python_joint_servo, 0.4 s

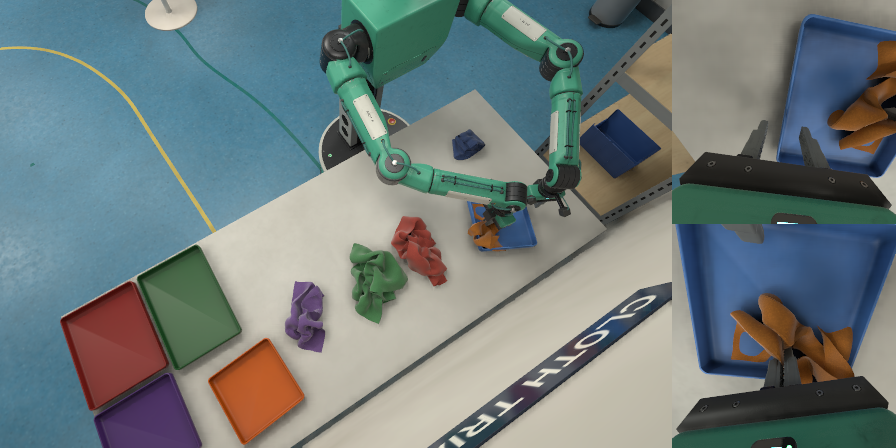R joints 75 9 -79 56 73 -89 -34, 732 -39 816, 0 0 -100, 99 -17 0, 2. L joints 90 14 -108 53 101 -76 11, 763 118 833, 0 0 -100, -46 -89 0, 47. Torso joints 576. Base. Camera 846 -720 2015, -31 17 -94, 53 85 -1
right.servo_j([1.316, 0.154, -1.377, 0.980, 1.270, -1.555, -0.596])
right.gripper.move(0.002)
left.servo_j([1.573, 0.237, -1.880, 0.930, 1.758, -1.322, 0.197])
left.gripper.move(0.047)
torso.move(0.576)
base.move(0.000, 0.000, 0.000)

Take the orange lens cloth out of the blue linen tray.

right.gripper.move(0.000)
left.servo_j([1.531, 0.229, -1.879, 0.908, 1.736, -1.294, 0.189])
left.gripper.move(0.041)
